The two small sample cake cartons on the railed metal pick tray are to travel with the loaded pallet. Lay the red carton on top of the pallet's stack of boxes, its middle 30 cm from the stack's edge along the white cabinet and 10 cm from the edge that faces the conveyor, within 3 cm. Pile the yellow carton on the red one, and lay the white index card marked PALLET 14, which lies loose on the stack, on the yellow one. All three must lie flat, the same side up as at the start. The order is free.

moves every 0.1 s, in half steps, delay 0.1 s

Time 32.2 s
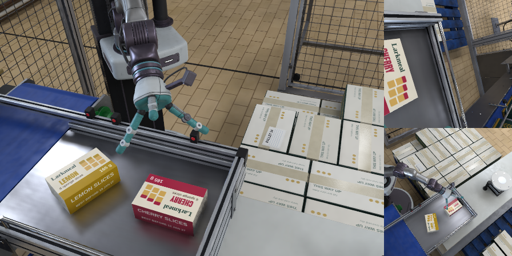C541 R480614369518549415412469463119t500399600i586550602m414550602e458572473

R503522441488530431500m498501498
R502524439488528431500
R500524440488524431500
R500522440487520429500
R500520444488518433500
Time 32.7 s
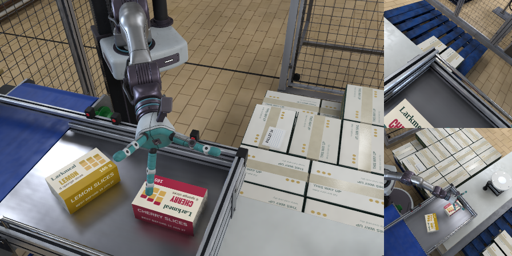C541 R481620353519528406404526488119t500399600i586550602m413550601e459590463

R497514466491510457500i502501497
R497504488495504483500
R496498501
Ri502501497
hold
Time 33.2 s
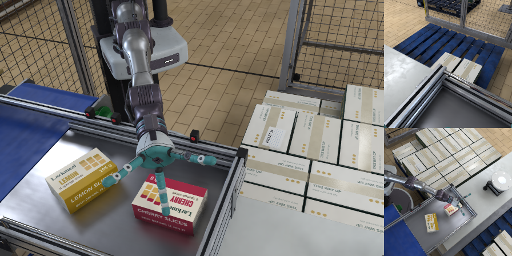C541 R481622347519518404413549492119t500399600i585549603m414550601e460605458

hold
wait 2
R497498503
hold
R497498503
hold
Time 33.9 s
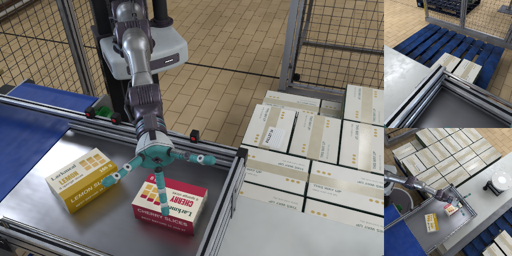C541 R481622347519518403413549492119t500399600i585549603m414550601e459604458

hold
R499516502502500501500
R497534503506500500500
R497540503506500500500
R497534503
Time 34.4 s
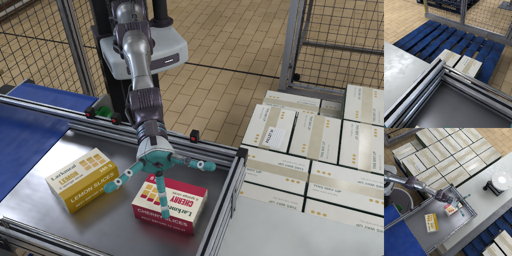C541 R481627347519521404413549494119t500399600i585549603m414550601e459605457

R499520502
hold
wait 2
R499500502
R499504502
R498506501
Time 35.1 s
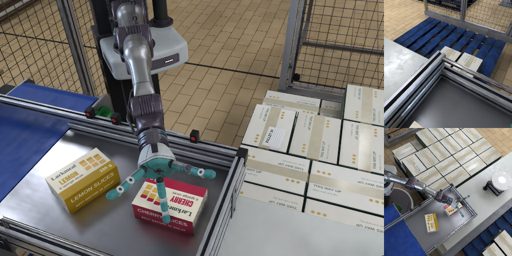C541 R481631347519522404413549494119t500399600i585549603m414550601e460607457

R496508501
R497506503
R499506502
R498504501
R498502501
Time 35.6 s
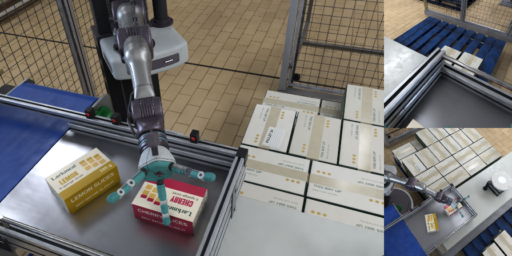C541 R481633347519522404413549494119t500399600i585549603m414550601e460608457

hold
hold
R498500517
R498502532
R498500540500498500500
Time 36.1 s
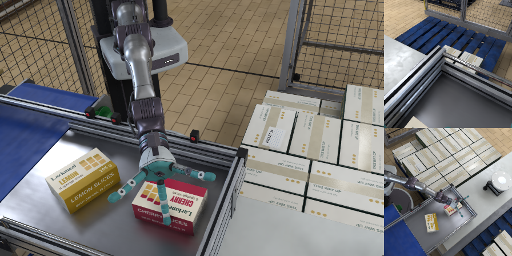C541 R481634349519521404413549494119t500399600i585549603m414550602e460606457

R500502539m498501497
R499502542
R499504544502498499500m497502495
R498504548
R498504548m495503493
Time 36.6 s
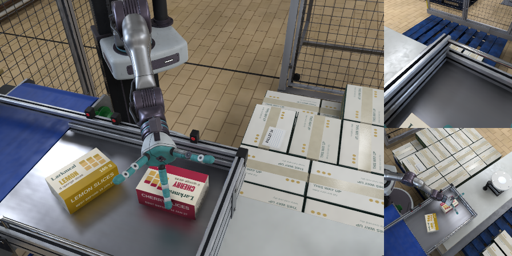C541 R481635360520522405413549493119t500399600i585549603m415549603e460592461

R498502532500498500500m495503493
R499500513m495503492
Rm497502495
hold
R498494501
R498470499
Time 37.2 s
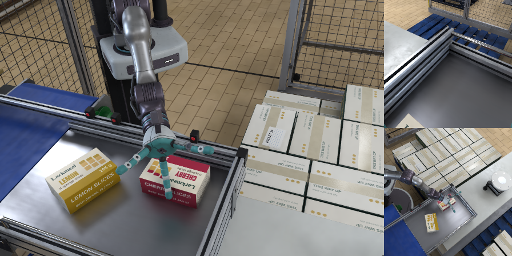C541 R482635365521522405413549492119t500399600i585549603m412551599e460587464

R498448499503500503500t500503503i500500499m501499501
R494462510513496517500t500504504i497499503m504497506
R490490523525494531500t500502502i500500501m503498504
R488510532531490537500t500501500
R487518535531488539500t500503502i501501499m501499501
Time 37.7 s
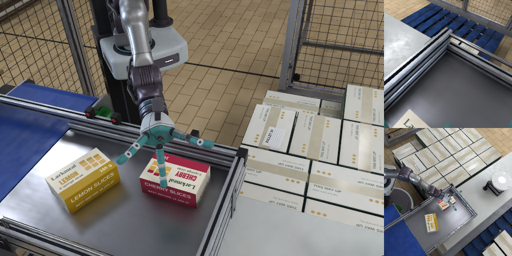C541 R481629367520533408408539494119t500404605i582547607m416548605e459580468

R487520535531484537500t500505503i497498502m499500499
R488520534532484535500t500505503i496498504m504498504
R488520532534482534500t500504502i496498503m504498502
R488520532534480534500t500504502i495497503m504498502
R488520534534478532500t500503502i495497503m504498501
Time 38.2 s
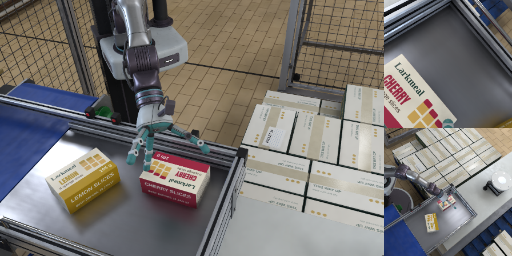C541 R478635377515567427401507485119t500409608i579546609m422545611e458576471

R488520534533476530500t500508506i495497503m507496504
R488522534534474528500t500504504i495497504m504498503
R488522532536474526500t500510508i495497504m505497504
R488522532535472524500t500505504i495497505m504497504
R487524535535470522500t500506504i496498503m505497504
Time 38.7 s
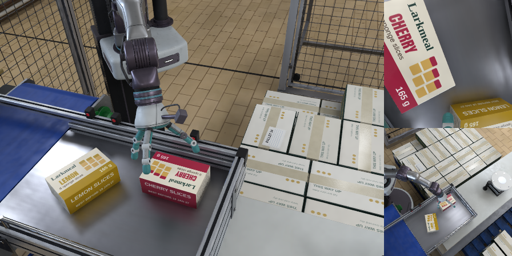C541 R475641386510587452407491464119t500416614i571541614m428542614e458579468

R487524535536470519500t500505503i496498503m505497503
R488522532536472517500i495497504m505497504
R493514520523482510500t500504503i496498503
Rt500501501i496498502m503498502
Rt500512504i483490506m517490506
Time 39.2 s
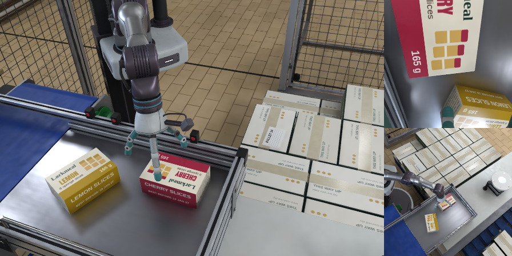C541 R473647394504598481421491440119t500424619i565538620m435538619e459592461

Rt500501500i499500500m501500500
R498504501t500499500i503502499
R506526498502502499500
R512548497504504499500
R509554495
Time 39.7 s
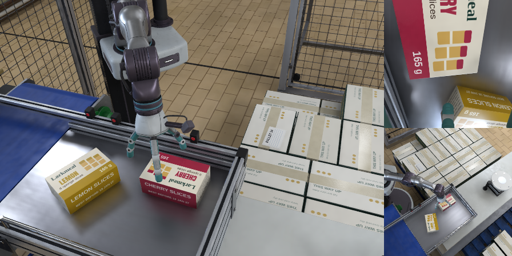C541 R473649394504598482420492440119t500426620i563536621m438536621e460595461

R503548495
R499528498
hold
hold
Rt500508503i494496503m504498503
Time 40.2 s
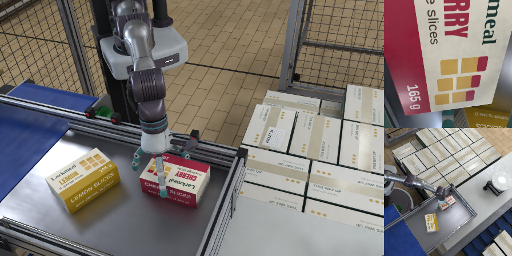C541 R475659393504598483420493441119t500426620i564537620m436537620e461601459

Rt500516503i488493503m509495503
Rt500514502m510494502
Rt500507500i489494500m509495501
Rt500498500i490494500m511494500
Rt500488498i490494500m511494500
